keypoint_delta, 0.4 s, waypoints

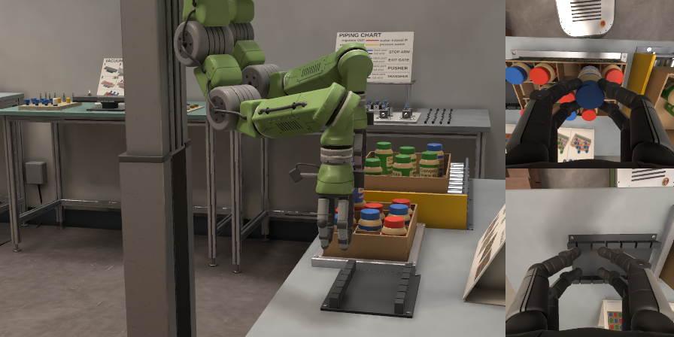R 154 412 1434, 0 100 -1, 26 1 97, 24, tips 19 -20 146, 18 20 146, -18 20 146, -18 -20 147. L 239 352 1864, 0 100 1, 27 -1 96, 21, tips 19 18 146, 18 -19 146, -18 -19 146, -18 19 146. Base. Camera 474, 0 19 98, 100 1 0

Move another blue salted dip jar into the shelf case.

R500500501499499495501500503t500500500i500500500m500500500r500500499 L500523502496501484503500511t499478489i501533482m501533483r501467483 B500500500
